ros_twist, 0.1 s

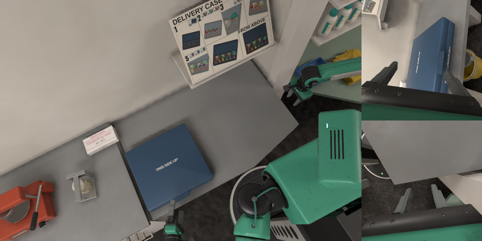R 416 -240 106, 0 14 -99, 100 0 0, 45. L 197 519 159, 82 -45 -34, -38 0 -92, 110. Base. Camera 55 383 1365, 39 -5 -92, -43 -89 -14

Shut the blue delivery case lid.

finished: true
